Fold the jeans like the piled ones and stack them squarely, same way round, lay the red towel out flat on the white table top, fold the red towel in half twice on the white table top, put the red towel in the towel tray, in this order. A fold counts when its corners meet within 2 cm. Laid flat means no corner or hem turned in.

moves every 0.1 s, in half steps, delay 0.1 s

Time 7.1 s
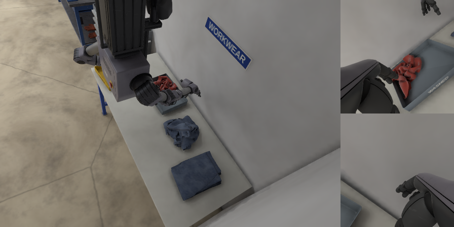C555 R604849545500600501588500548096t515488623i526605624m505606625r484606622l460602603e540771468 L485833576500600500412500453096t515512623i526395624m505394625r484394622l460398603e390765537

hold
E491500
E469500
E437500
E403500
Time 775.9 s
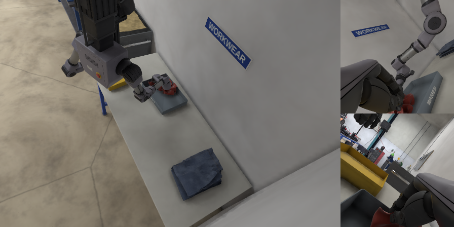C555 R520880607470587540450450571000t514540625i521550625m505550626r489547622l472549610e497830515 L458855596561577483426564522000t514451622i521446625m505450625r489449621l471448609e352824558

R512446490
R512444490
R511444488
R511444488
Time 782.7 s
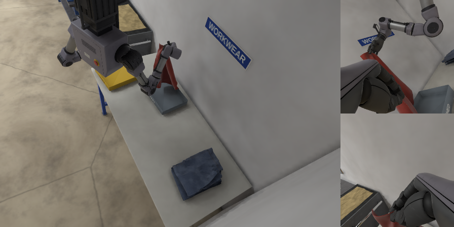C555 R536771599437557553564500577000t514542625i521550626m505549626r489547622l472549610e509801510 L458825596561577483426564522000t514451622i521446625m505450625r489449621l471448609e352797558

R500458500e500456500 L500458500e500458500
R500460500e500458500 L500460500e502458499
R500458500e500458500 L500460500e502458499
R500456500e500458500 L500458500e500458500
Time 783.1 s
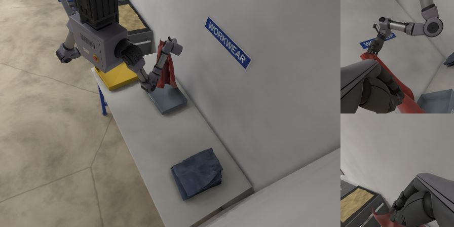C555 R536762599437557553564500577000t514542625i521550626m505549626r489548622l472549610e508792510 L458817596561577483426564522000t514451622i521446625m505450625r489449621l471448609e352788558

R500458500e500458500 L501458502e500458500
R500460500e499458498 L500458500e502458499
R500468500e496460495 L500468500e503460497
R500476500e496468495 L500478500e505468496
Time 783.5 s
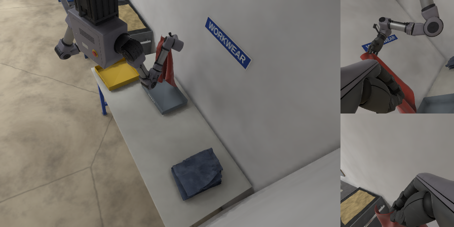C555 R536754599437557553564500577000t514542625i521550626m505549626r489548622l472549610e508783510 L458808596561577483426564522000t514451622i521446625m505450625r489449621l471448609e352779558

R500488500 L500490500
R500494500 L500496500
hold
hold
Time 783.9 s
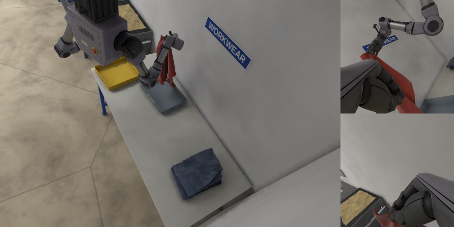C555 R536752599437557553564500577000t514542625i521550626m505549626r489548622l472549610e508779509 L458806596561577483426564522000t514451622i521446625m505450625r489449621l471448609e353775558

hold
hold
hold
hold
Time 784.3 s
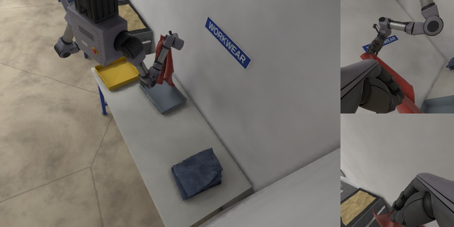C555 R536751599437557553564500577000t514542625i521550626m505549626r489548622l472549610e508779510 L458806596561577483426564522000t514451622i521446625m505450625r489449621l471448609e352775558

hold
hold
hold
hold
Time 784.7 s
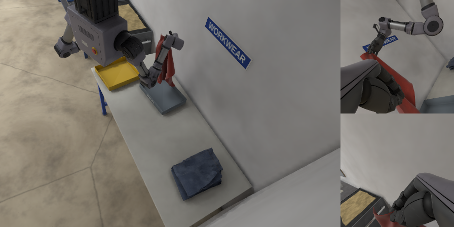C555 R536751599437557553564500577000t514542625i521550626m505549626r489548622l472549610e508779510 L458806596561577483426564522000t514451622i521446625m505450625r489449621l471448609e352775558

hold
hold
hold
hold
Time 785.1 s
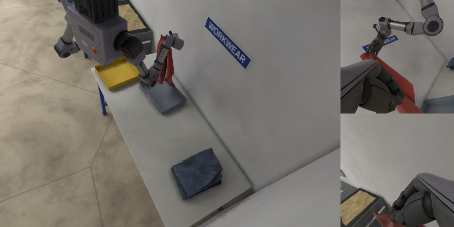C555 R536751599437557553564500577000t514542625i521550626m505549626r489548622l472549610e508779510 L458806596561577483426564522000t514451622i521446625m505450625r489449621l471448609e352775558

hold
hold
hold
hold
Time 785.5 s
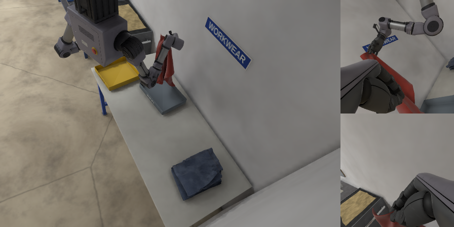C555 R536751599437557553564500577000t514542625i521550626m505549626r489548622l472549610e508779510 L458806596561577483426564522000t514451622i521446625m505450625r489449621l471448609e352775558

hold
hold
hold
hold
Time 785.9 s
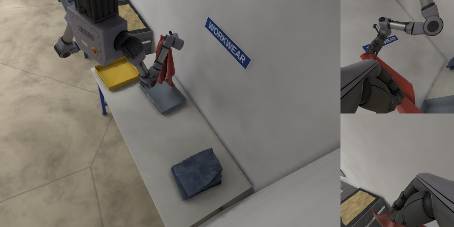C555 R536751599437557553564500577000t514542625i521550626m505549626r489548622l472549610e508779510 L458806596561577483426564522000t514451622i521446625m505450625r489449621l471448609e352775558

hold
hold
hold
hold
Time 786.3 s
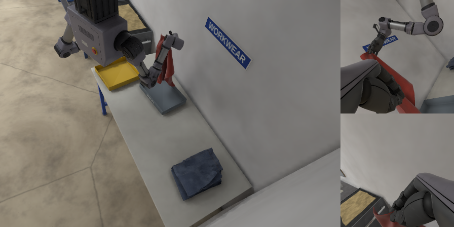C555 R536751599437557553564500577000t514542625i521550626m505549626r489548622l472549610e508779510 L458806596561577483426564522000t514451622i521446625m505450625r489449621l471448609e352775558

hold
hold
hold
hold
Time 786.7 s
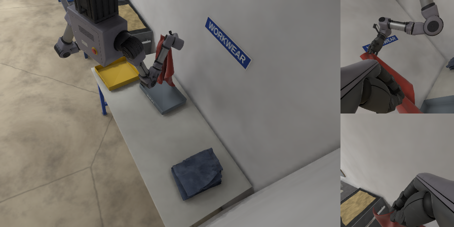C555 R536751599437557553564500577000t514542625i521550626m505549626r489548622l472549610e508779510 L458806596561577483426564522000t514451622i521446625m505450625r489449621l471448609e352775558

hold
hold
hold
hold
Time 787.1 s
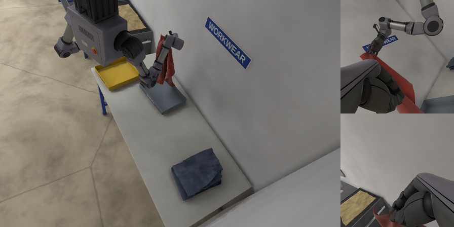C555 R536751599437557553564500577000t514542625i521550626m505549626r489548622l472549610e508779510 L458806596561577483426564522000t514451622i521446625m505450625r489449621l471448609e352775558

hold
hold
hold
hold
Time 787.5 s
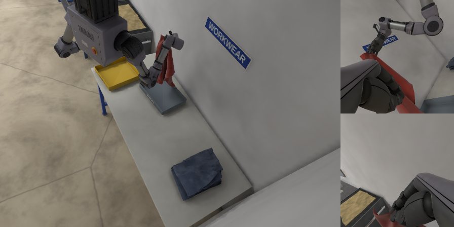C555 R536751599437557553564500577000t514542625i521550626m505549626r489548622l472549610e508779510 L458806596561577483426564522000t514451622i521446625m505450625r489449621l471448609e352775558

hold
hold
hold
hold
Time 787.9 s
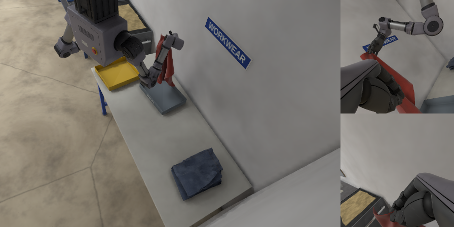C555 R536751599437557553564500577000t514542625i521550626m505549626r489548622l472549610e508779510 L458806596561577483426564522000t514451622i521446625m505450625r489449621l471448609e352775558

hold
hold
hold
hold
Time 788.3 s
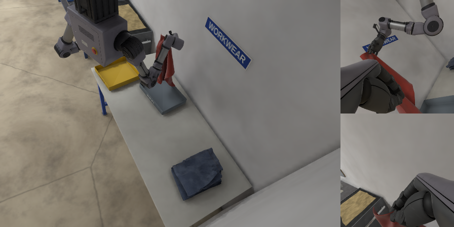C555 R536751599437557553564500577000t514542625i521550626m505549626r489548622l472549610e508779510 L458806596561577483426564522000t514451622i521446625m505450625r489449621l471448609e352775558

hold
hold
hold
hold
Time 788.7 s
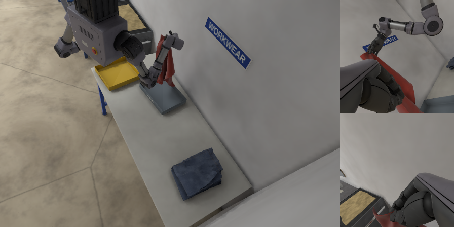C555 R536751599437557553564500577000t514542625i521550626m505549626r489548622l472549610e508779510 L458806596561577483426564522000t514451622i521446625m505450625r489449621l471448609e352775558

hold
hold
hold
hold
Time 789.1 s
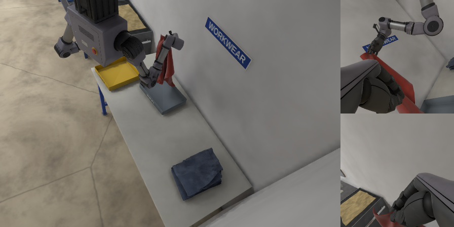C555 R536751599437557553564500577000t514542625i521550626m505549626r489548622l472549610e508779510 L458806596561577483426564522000t514451622i521446625m505450625r489449621l471448609e352775558

hold
hold
hold
hold
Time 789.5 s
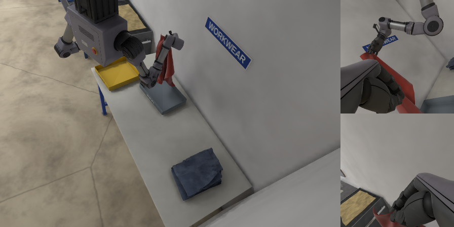C555 R536751599437557553564500577000t514542625i521550626m505549626r489548622l472549610e508779510 L458806596561577483426564522000t514451622i521446625m505450625r489449621l471448609e352775558

hold
hold
hold
R498496501501500502500 L504492512491492502500
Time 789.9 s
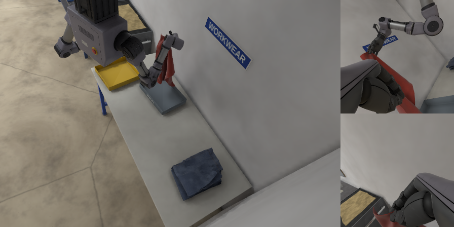C555 R536751599437557553564500577000t514542625i521550626m505549626r489548622l472549610e508779510 L458806596561577483426564522000t514451622i521446625m505450625r489449621l471448609e352775558

R498492504503500503500 L509484524483484504500t504485492i499510496m500501498r499493501l499493501
R498488504504500505500 L511480532479482506500t501512501i501489500m500482502r499484502l496482502
R498488504502500506500 L510482531479482506500t500531503i503472501m500471501r498475501l494472500
R498488504502500506500 L510480531479480506500t499536503i502478500m500475501r498475499
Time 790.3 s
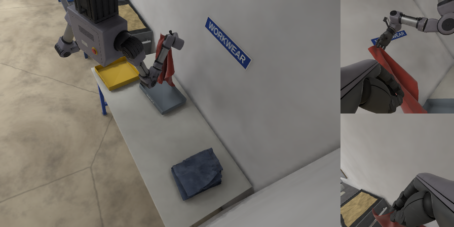C555 R535749600435554554564500577000t514542625i521550626m505549626r489548622l472549610e508779510 L460802602560577479422562504012t515461623i522435626m505434626r488433623l467430611e353775561

R498488504504500505500 L511480530479480506500t500528502i502483500m500486499
R498488504504500505500 L511480530479482506500t500513500m500492499l499495499
R498488504504500505500 L511482530479482506500
R498488504504500505500 L510482531479480506500
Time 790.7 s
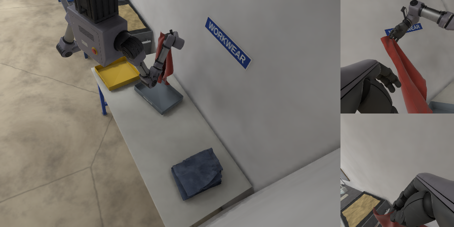C555 R535747601434550555564500577000t514542625i521550626m505549626r489548622l472549610e509779510 L461799607560577476420558487054t515488625i524418626m505419625r486417621l465418609e355776562

R500488503504500505500 L511480532478480505500
R500488503 L510480531479482506500
R498488504503500503500 L510482531479482506500
R498488504504500505500 L510482531479480506500
